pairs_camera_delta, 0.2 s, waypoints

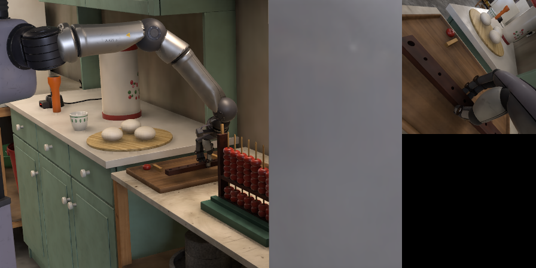R 12 84 1996, 3 97 25, -50 -20 84, 19, tips 13 23 104, 20 54 105, 5 54 105, -8 34 48. Base. Camera 628, -3 -97 -25

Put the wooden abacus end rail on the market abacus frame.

position x=-1 y=-29 z=-8 rotation rx=+0.0 ry=+0.0 rz=+0.1 grip=-15 thumb thumb_x=+2 thumb_y=+21 thumb_z=-7 index index_x=-2 index_y=-11 index_z=-4 middle middle_x=+0 middle_y=-9 middle_z=-4 ring ring_x=+0 ring_y=+0 ring_z=+0
